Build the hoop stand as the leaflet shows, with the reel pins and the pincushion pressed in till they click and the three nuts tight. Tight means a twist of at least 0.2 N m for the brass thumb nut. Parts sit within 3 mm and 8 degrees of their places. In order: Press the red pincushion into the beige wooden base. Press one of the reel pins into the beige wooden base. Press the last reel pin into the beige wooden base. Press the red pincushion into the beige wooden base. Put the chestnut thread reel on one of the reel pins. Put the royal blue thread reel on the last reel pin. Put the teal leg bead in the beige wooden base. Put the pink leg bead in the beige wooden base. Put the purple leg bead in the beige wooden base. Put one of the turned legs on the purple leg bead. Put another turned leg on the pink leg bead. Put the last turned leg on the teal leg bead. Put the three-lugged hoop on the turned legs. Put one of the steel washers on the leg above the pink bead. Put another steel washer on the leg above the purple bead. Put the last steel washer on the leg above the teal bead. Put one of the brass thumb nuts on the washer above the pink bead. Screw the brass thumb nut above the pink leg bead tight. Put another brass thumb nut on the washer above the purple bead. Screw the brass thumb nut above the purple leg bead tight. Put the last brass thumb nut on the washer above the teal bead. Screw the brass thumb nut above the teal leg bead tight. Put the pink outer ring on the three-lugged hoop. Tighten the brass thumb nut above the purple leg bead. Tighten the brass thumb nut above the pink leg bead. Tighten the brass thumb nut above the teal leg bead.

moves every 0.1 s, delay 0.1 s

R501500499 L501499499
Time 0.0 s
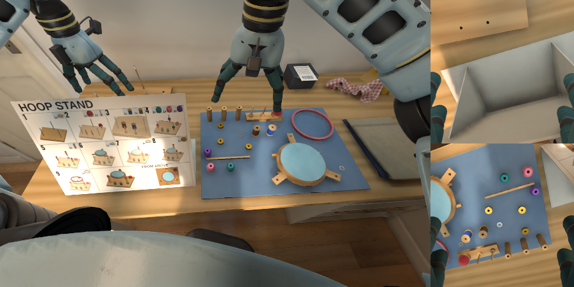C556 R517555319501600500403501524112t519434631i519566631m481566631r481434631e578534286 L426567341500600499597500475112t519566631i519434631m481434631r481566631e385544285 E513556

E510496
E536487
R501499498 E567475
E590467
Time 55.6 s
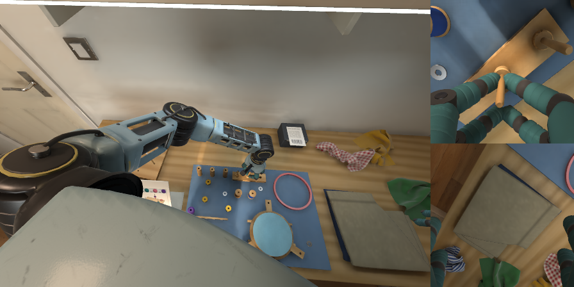C557 R634603250500600500449500586112t519434631i519566631m481566631r481434631e613546175 L541672323500600500436500577000t518508631i519491631m481496630r481506630e473581319 E529557

L498482500
L499477500
L499474500e496485510
L498468500
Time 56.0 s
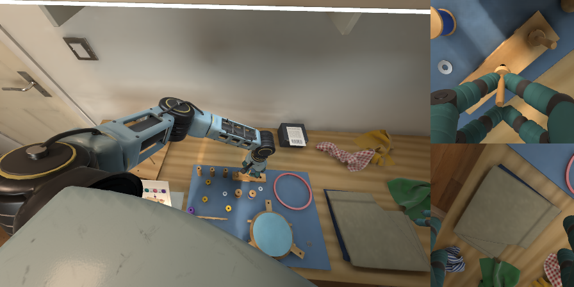C557 R634603250500600500449500586112t519434631i519566631m481566631r481434631e613546175 L541666323501600500436500577000t518508631i519491631m481496630r481506630e471578321 E529557

L497465499
L491464500
L484468501
L474473502
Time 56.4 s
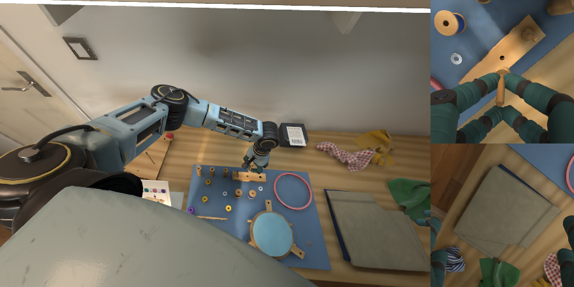C557 R634603250500600500449500586112t519434631i519566631m481566631r481434631e613546175 L540654323501600500436500577000t518508631i519491631m481496630r481506630e468572325 E529557

L465478503
L455484503
L449487504
L447489505e452486504
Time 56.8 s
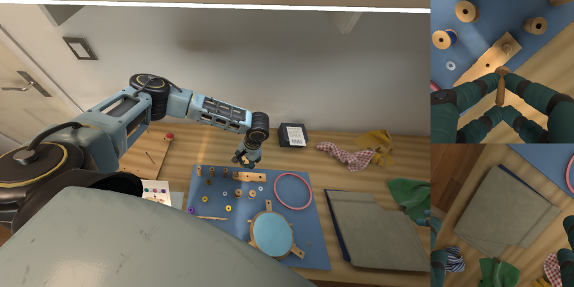C557 R634603250500600500449500586112t519434631i519566631m481566631r481434631e613546175 L529646324501600500436500577000t518508631i519491631m481496630r481506630e456567330 E529557

L448489507
L447490507
L445490506
L443490503500500501500
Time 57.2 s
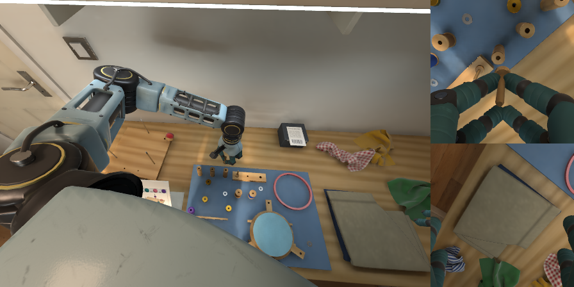C557 R634603250500600500449500586112t519434631i519566631m481566631r481434631e614546175 L511642327501600500436501577000t518508631i519491631m481496630r481506630e438562330 E529557

L442489502
L443490502
L444490504
L445490505
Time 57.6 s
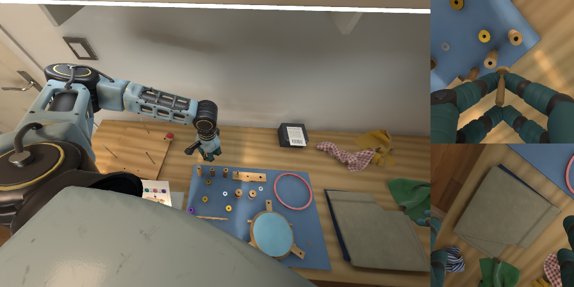C557 R635603250500600500449500586112t519434631i519566631m481566631r481434631e614546175 L491638328501600501436500577000t518508631i519491631m481496630r481506630e418558324 E529557

L445490505
L446491503
L447493501
L448496500
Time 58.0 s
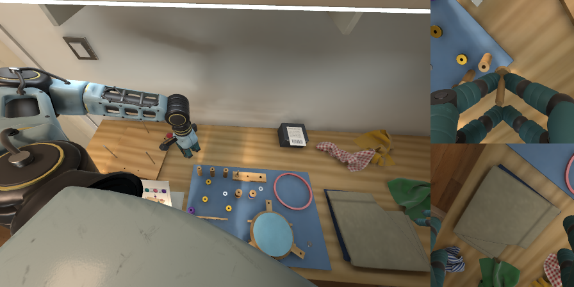C557 R635603250500600500449500586112t519434631i519566631m481566631r481434631e614546175 L472634330501600501436500577000t518508630i519491631m481496630r481506630e401553313 E529557

L449498500
L449499500
L450499499t500492497i500515493m500511494r500489494
L452498500t500495499i500510496m500506497r500494497e482491462
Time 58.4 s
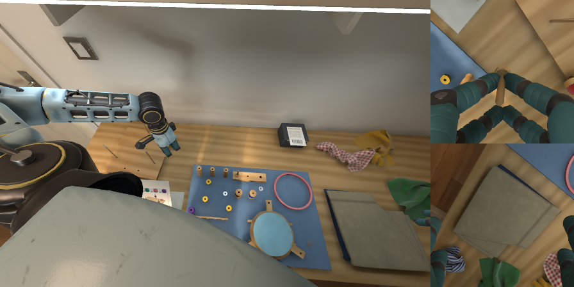C557 R635603250500600500449500586112t519434631i519566631m481566631r481434631e614546176 L453633331501600500436500577000t518508630i519491631m481496630r481506630e390548299 E529557

L453498501i500511495e485492464
L455498501e489493467
L455498501e491492469
L453500500
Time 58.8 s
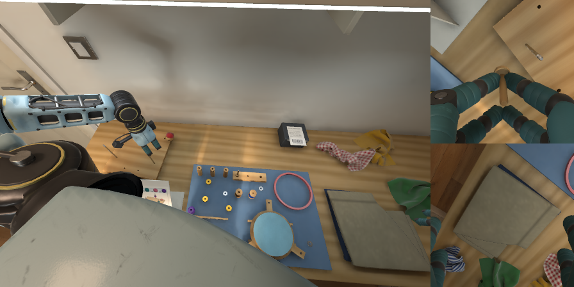C557 R635602250500600500449500586112t519434631i519566631m481566631r481434631e614546176 L437632331501600500436500577001t518509632i519491631m481495630r481507630e384544285 E529557

L452502501
L455505500
L461508499
L470514499
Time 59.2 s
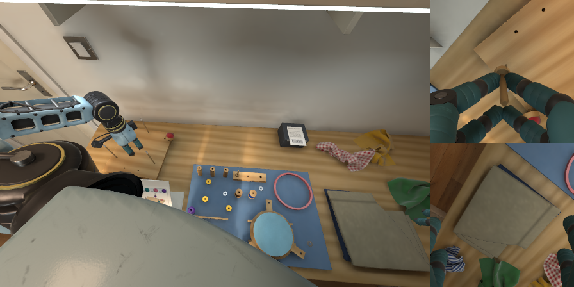C557 R635603250500600500449500586112t519434631i519566631m481566631r481434631e614546176 L420633332501600500436500577001t518509632i519491631m481495630r481507630e382541276 E529557

L478522501
L487531502t500493497m500508496r500492496e501507513
L494537502t500492496i500513494m500510495r500490495e503510520
L498538501t500490495i500515493m500511494r500488494e504510523
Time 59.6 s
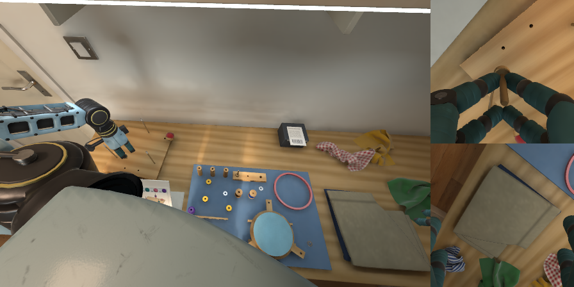C557 R635603250500600500449500586112t519434631i519566631m481566631r481434631e614546176 L411641332501600500436501577001t518509632i519491631m481495630r481507630e382541276 E529557

L499536500t500490495i500517491m500513493r500487493
L500531498t500489495i500519490m500515492r500485492
L500527497t500488494i500520489m500516491r500483491
L500520497
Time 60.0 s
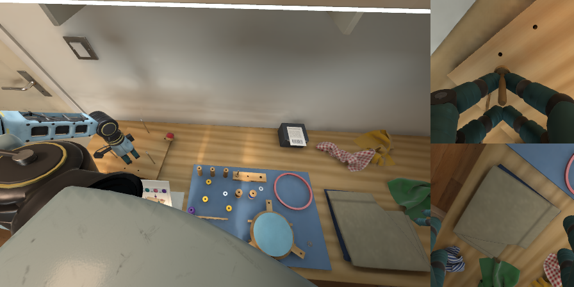C557 R635603250500600500449500586112t519434631i519566631m481566631r481434631e614546176 L411654333501600500436500577000t518508631i519492631m481495630r481506630e384545285 E529557

L500512499
hold
L499502499t500492497i500515493m500511495r500489495
Lt500495498i500510496m500506497r500494497
